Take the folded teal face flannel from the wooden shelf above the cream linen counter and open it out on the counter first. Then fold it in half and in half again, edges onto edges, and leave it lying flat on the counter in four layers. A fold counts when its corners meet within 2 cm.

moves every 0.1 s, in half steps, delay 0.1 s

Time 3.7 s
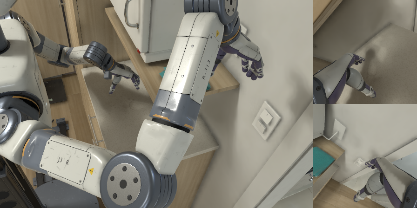C546 R551597373500600500593500537096t515488623i521606624m504606625r487607622l472604602e502596301 L482697458500600500407500463096t515512623i521394624m504394625r487393622l472396602e406689499

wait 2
L496504499500504503500
L491512495497512506500e489506497
L484520490495520511500e477510495
L476528488492528514500e469512492
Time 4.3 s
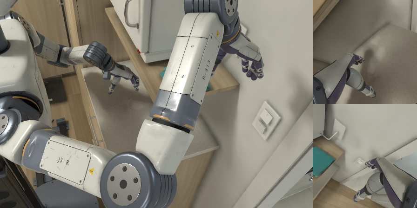C546 R551597373500600500593500537096t515488623i521606624m504606625r487607622l472604602e502596301 L481698458497600499405497468096t515512623i521394624m504394625r487393622l472396602e405689499

L469532484489536517500e460512489
L461536480485544516500e450516488
L457534478480550515500e445516486
L453530477476554510500e438514487
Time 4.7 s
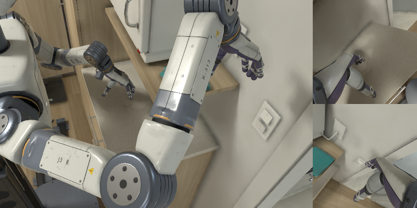C546 R551597373500600500593500537096t515488623i521606624m504606625r487607622l472604602e502596301 L474704454485599493401485494096t515512623i521394624m504394625r487393622l472396602e398692497

L450524477472556503500e432510484
L449518476469558495500e425508483
L447512480467556488500e422506480
L452502484464550480500e419500480
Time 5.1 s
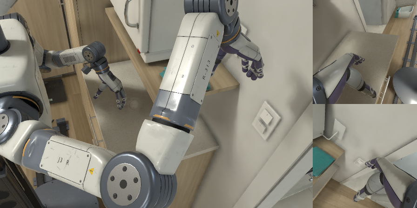C546 R551597373500600500593500537096t515488623i521606624m504606625r487607622l472604602e502596301 L464709449480596482407487534096t515512623i521394624m504394625r487393622l472396602e385694494

L455492492464544471500e415494479
L462484499464536463500e416490480
L466478509467528457500e418486479
L474472519471518455500e423482482
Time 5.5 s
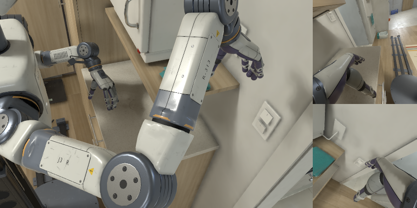C546 R551597373500600500593500537096t515488623i521606624m504606625r487607622l472604602e502596301 L456706447492593463421516559096t515512623i521394624m504394625r487393622l472396602e369693490

L479466527476510452500e426476482
L484464534479502452500e432472484
L487464540485496455500e436472486
L490466543491492458500e445472488
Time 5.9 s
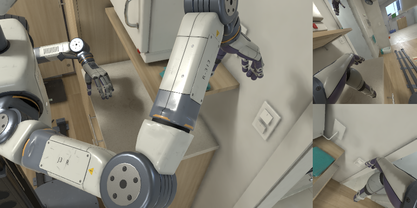C546 R551597373500600500593500537096t515488623i521606624m504606625r487607622l472604602e502596301 L453699452518584449435549558096t515512623i521394624m504394625r487393622l472396602e354689487

L492468543495488462500e452474490
L494472544498486468500e459474491
L495476540498488473500e466478492
L496482533500490480500e474482495
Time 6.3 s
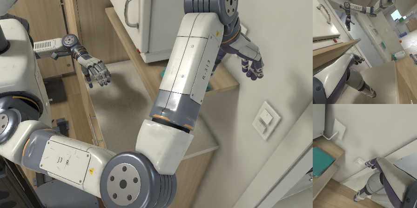C546 R551597373500600500593500537096t515488623i521606624m504606625r487607622l472604602e502597301 L453693461542575449445566551096t515512623i521394624m504394625r487393622l472396602e344684484

L498488523500492486500e482488496
L499492516501494493500e489492497
Le496496499
hold
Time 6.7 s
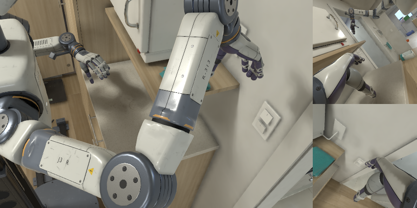C546 R551597373500600500593500537096t515488623i521606624m504606625r487607622l472604602e502596301 L453690465551571451448570549096t515512623i521394624m504394625r487393622l472396602e340681484

hold
B500499500
B500490500
B500476500
L503500494501500499500 B500463500
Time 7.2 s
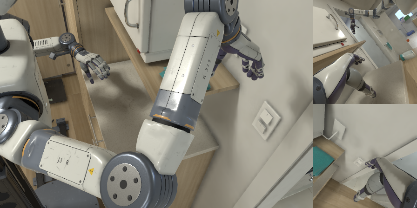C546 R551596372500600500593500537096t515488623i521606624m504606625r487607622l472604602e502596300 L453690464551571451448571548096t515512623i521394624m504394625r487393622l472396602e340681482

B500459500
B500467500
B500483500
L495502511
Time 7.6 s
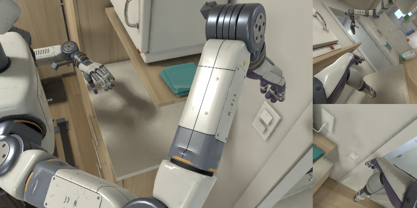C546 R558597354500600501593500537096t515488623i521606624m504606625r487607622l472604602e508596286 L460690447551571452449570549096t515512623i521394624m504394625r487393622l472396602e346681468

hold
hold
hold
hold
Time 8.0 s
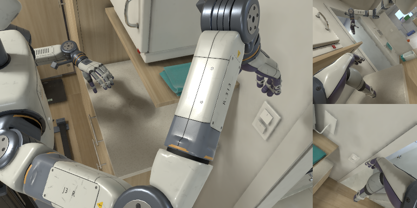C546 R556596359500600500593500537096t515488623i521606624m504606625r487607622l472604602e508596285 L458690451552570451449571548096t515512623i521394624m504394625r487393622l472396602e346681467

hold
hold
hold
hold
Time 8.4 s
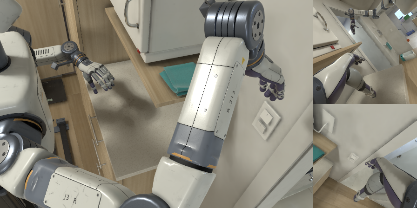C546 R557597357500600500593500537096t515488623i521606624m504606625r487607622l472604602e508596285 L459690449552571452449571549096t515512623i521394624m504394625r487393622l472396602e346681467

hold
R472524534505492491500t500504501i500496501m500495500r500495500l500497502
R441546576510482484500t500512501i500488501m500488500r500488500l500491505
R417560606512476479500t500511501i500486501m500488500r500488500
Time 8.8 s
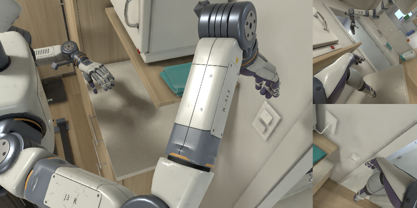C546 R554599361503600502592496540096t515490624i521603625m504604625r488604622l472603603e508597285 L459690449551571452449571549096t515512623i521394624m504394625r487393622l472396602e346681467

R416558608515476478500t500513500i500488500m500488500r500488500l501491504e509522503
R417560604515478478500t500512500i500489500m500488500r500488500l501491503e512516511
R420560601514478480500t500512500i500489500m500488500r500488500l500490502e517514522
R420560601514476480500t500513500i500489500m500488500r500488500l500486501
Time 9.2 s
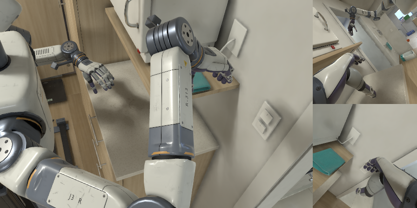C546 R539611382517598512583479552065t515507624i521586626m504587625r488587622l473590609e510602285 L459690449552571452449571549096t515512623i521394624m504394625r487393622l472396602e346681467

R423560601514476480500t500511500i500489500m500488500r500488500l500487500
R433560599515478481500t500510500i500489500m500488500r500488500l500488500
R445558597515480484500t500508500i500494500m500495500r500495500l500495500
R464554590512482487500t500502500i500496500m500495500r500496500l500496500e527524565
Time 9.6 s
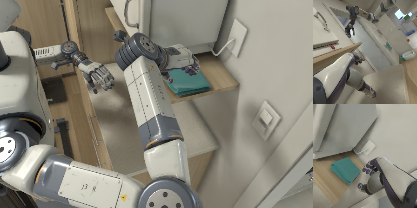C546 R525622402528593525570463561038t515520624i521572626m504572625r488572622l473574609e516605294 L459690449552571452449571549096t515512623i521394624m504394625r487393622l472396602e346681467

R478552587511484488500t500503500i500498500e524526565
R482550585511486488500t500503499i500496499e522530563
R485548580513488490500t501512497i500493498m500496499
R488530553510492493500t500501500i500501500m500500499
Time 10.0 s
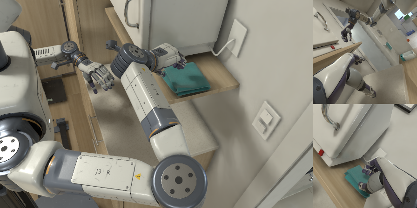C546 R520632419532588534560453565030t515524624i521568625m504569625r488570622l473572609e521610307 L459690449551571452449571549096t515512623i521394624m504394625r487393622l472396602e346681467

R495514523i500502501m500501500
hold
R500500497i500501500
hold
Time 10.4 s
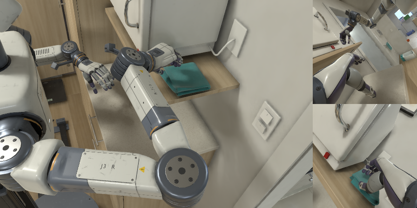C546 R519635424533586538557450565030t515525624i521569626m504569625r488570622l473572609e522614313 L459690449552571452449571549096t515512623i521394624m504394625r487393622l472396602e346681467

R504506504
R509514508
R512522511
R513526512
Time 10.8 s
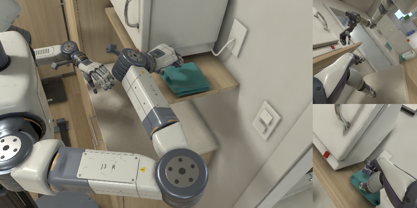C546 R520636425533587538557450565030t515525624i521569625m504569625r488570622l473572609e522615313 L459690449552571452449571549096t515512623i521394624m504394625r487393622l472396602e346681467

R513528515
R513526515
R513518515
R513510512
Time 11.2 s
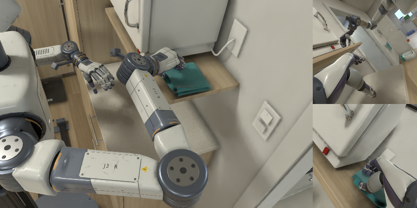C546 R523642428533587538557450565030t515524624i521569625m504569625r488570622l473572609e523619315 L459690449552571452449571549096t515512623i521394624m504394625r487393622l472396602e346681467

R514502514
R513498515
R510496513
hold
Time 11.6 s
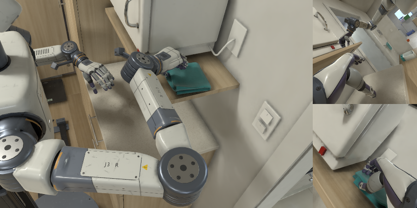C546 R525642431533587538557450565030t515524624i521569625m504569625r488570622l473572609e523620317 L459690449552571452449571549096t515512623i521394624m504394625r487393622l472396602e346681467

hold
R500500500
Rt500505500i500496500m500495500r500495500l500495500
hold
Rt500505500i500496500m500495500r500495500l500495500
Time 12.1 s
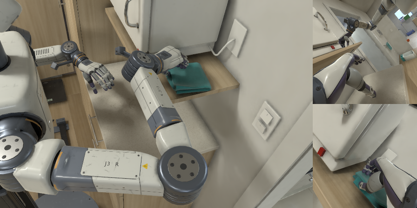C546 R526642431533586538557450565026t515526624i521567625m504567625r488568622l473569609e523620318 L459690449552571452449571549096t515512623i521394624m504394625r487393622l472396602e346681467

Rt500504500i500495500m500495500r500495500l500495500
Rt500504500m500495500r500495500l500495500
Rt500504500i500495500m500495500r500494500l500495500
Rt500504500i500495500m500495500r500494500l500495500
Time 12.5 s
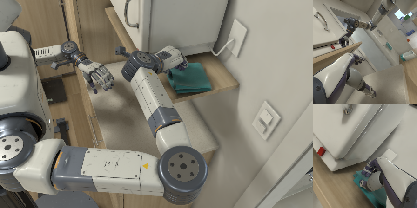C546 R526642431533586538557450565015t515531624i521562625m504561625r488561622l473563609e523620318 L459690449552571452449571549096t515512623i521394624m504394625r487393622l472396602e346681467

Rt500504500i500495500m500495500r500494500l500495500
Rt500505500i500495500m500495500r500494500l500495500
Rt500505500i500495500m500495500r500494500l500495500
Rt499505500i500495500m500495500r500494500l500495500
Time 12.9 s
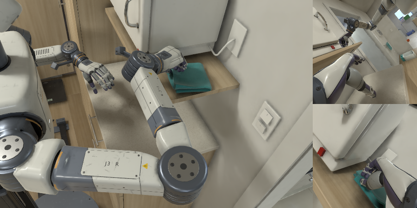C546 R526642431533586538557450565004t516536625i521556626m504555625r488554622l473557609e523620318 L459690449552571452449571549096t515512623i521394624m504394625r487393622l472396602e346681467

Rt499505500i500494500m500495500r500494500l500495500
Rt500505500i500494500m500494500l500495500
Rt500507499i500494498l500496500
Rt500508499
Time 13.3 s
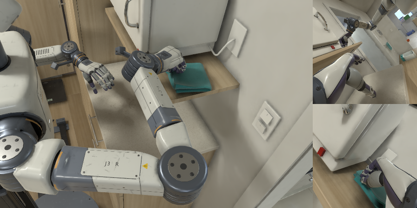C546 R526642431533586538557450565000t515539625i521550625m504551627r487548622l472551609e523620318 L459690449552571452449571549096t515512623i521394624m504394625r487393622l472396602e346681467

Ri500499500m500496498
Rt501513496i499496499m501494497
Rt502519493i499491497m501492496
R500490497t502521491i499489495m501491495e499484496
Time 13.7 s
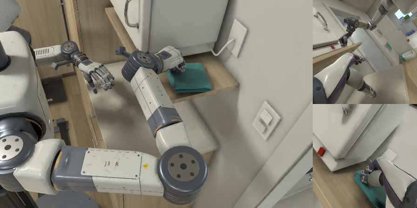C546 R526642431533586538557450565000t515541626i521550626m504551627r487547622l473549609e523620318 L459690449552571452449571549096t515512623i521394624m504394625r487393622l472396602e346681467

R498472493i499490496
R498454490t502520492
R497448489
R498460490
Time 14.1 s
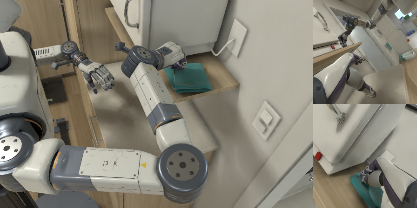C546 R525636430533586538557450565000t515543625i522550625m503550627r487547622l473549609e523616317 L459690449552571452449571549096t515512623i521394624m504394625r487393622l472396602e346681467

R500478494
hold
hold
hold
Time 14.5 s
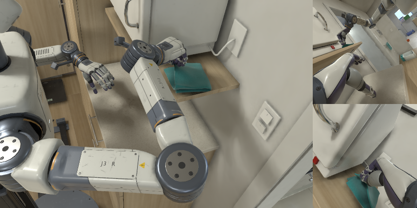C546 R525632429533586538557450565000t515543625i522550625m503550627r487547622l473549609e522613316 L459690449552571452449571549096t515512623i521394624m504394625r487393622l472396602e346681467

hold
R490468487490498507500
R481436476480496515500
R474412469476494519500e483420495
R471414469476494519500e482426499
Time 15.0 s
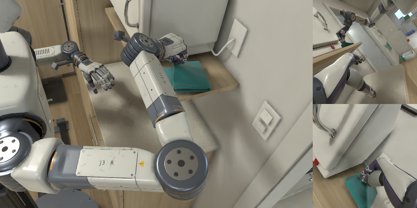C546 R524626427529590533559456568000t515543625i522550625m503550627r487547622l473549609e521608315 L459690449551571452449571549096t515512623i521394624m504394625r487393622l472396602e346681467

R471414469476494519500e480432503
R474422472478494520500e480442509
R483448483485496513500e487464507
R493478493
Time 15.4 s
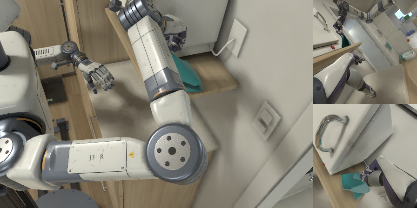C546 R518610420515597520560475576000t515543625i522550625m503550627r487547622l473549609e518595315 L459690449552571452449571549096t515512623i521394624m504394625r487393622l472396602e346681467

hold
R501500499
hold
hold
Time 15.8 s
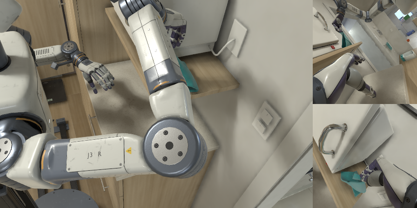C546 R517608419513598517560479577000t515543625i522550625m503550627r487547622l473549609e517593316 L459690449552571452449571549096t515512623i521394624m504394625r487393622l472396602e346681467

hold
hold
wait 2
R470482485492496506500 Lt500498501i500502501m500502500r500502500l500502501
R441464471487494510500 Lt500489501i500512501m500512500r500512500l500509505
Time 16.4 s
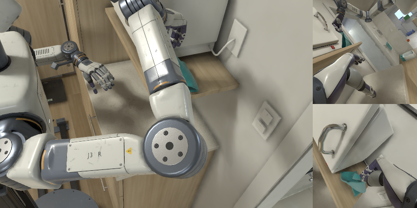C546 R517608419513598517560479577000t515543625i522550625m503550627r487547622l473549609e517593316 L459690449552571452449571549096t515512623i521394624m504394625r487393622l472396602e346681467

R420448462483492512500 Lr500512500
R419450461482492513500 Lt500487500i500512500m500512500r500512500l500507503
R423454462482490513500 Lt500488500i500511500m500512500r500512500l501511503
R426460465483492512500e479460505 Lt500487500i500512500m500512500r500512500l500512502
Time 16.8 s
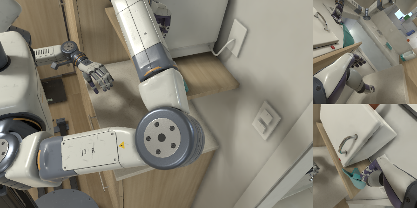C546 R501599411504600506557493582000t515543625i522550625m503550627r487547622l473549609e514586317 L459690449552571452449571549075t515498624i521409625m504407625r488407622l472407608e346681467

R427474466490494507500e480464498 Lt500486500i500512500m500512500r500512500l500512501
R427488469 Lt500488500i500511500m500512500r500512500
R437504473 Lt500494500i500503500m500508500r500507500
R450520480501502504500 Lt500491499i500506499m500503499r500506500l500504500
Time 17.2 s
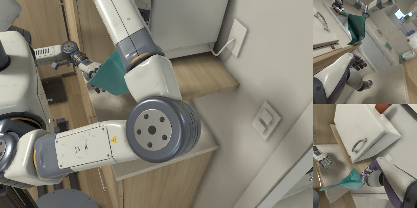C546 R487594405500600501555499584000t515543625i522550625m503550627r487547622l473549609e511580316 L459690449552571452449571549045t515483624i521423626m504423625r488423622l473421610e346681467

R471542489506508511500 Lt500498500i500504500m500504500r500504500l500503500
R491564497512512517500 Lt500497500l500503500
R506580503515514520500 Lt501488497i500507499m500505499l500502500
R511590505515514522500 Lt499500500i500501500m500501500
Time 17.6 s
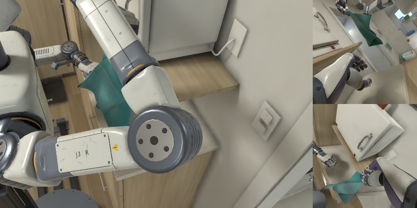C546 R482603403493600506559499581000t515543625i522550625m503550627r487547622l473549609e512582313 L459690449552571452449571549036t515478624i521428625m504428625r488428622l473424610e346681467

R514590508517514522500 Lt500502500
R513590512520516522500e521568467 Lt499506502
R509590517523518525500e518570467
R507590521529518528500e515578467
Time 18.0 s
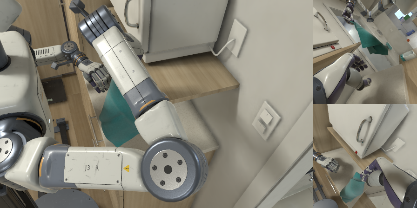C546 R484621406480596520567499574000t515543625i522550625m503550627r487547622l473549609e517595308 L459690449552571452449571549035t515478624i521429625m504428625r488428622l473425610e346681467

R506588523532518528500
R507588521532520528500
R506588523530520529500
R506584523529518528500
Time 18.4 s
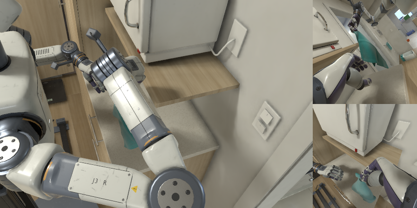C546 R485638411466584542576499564000t515543625i522550625m503550627r487547622l473549609e519611302 L459690449552571452449571549035t515478625i521429625m504428625r488428622l473425610e346681467

R509574520524514521500
R510564515516510512500
R512554514510508507500
R513548512507506504500
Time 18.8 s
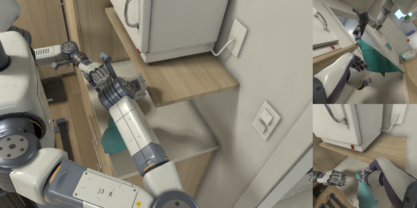C546 R486651415460573556582500558000t515543625i522550625m503550627r487547622l473549609e519629299 L459690449552571452449571549035t515478625i521429625m504428625r488428622l473425610e346681467

R509530508
hold
R500502500
Re500494503
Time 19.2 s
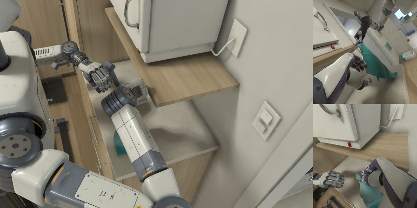C546 R488657416460570559583500556000t515543625i522550625m503550627r487547622l473549609e518636298 L459690449552571452449571549035t515478625i521429625m504428625r488428622l473425610e346681467

hold
hold
hold
hold
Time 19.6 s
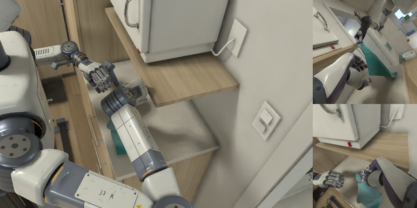C546 R487657417461571559583500556000t515543625i522550625m503550627r487547622l473549609e519635298 L459690449552571452449571549035t515478625i521429625m504428625r488428622l473425610e346681467

hold
hold
hold
hold
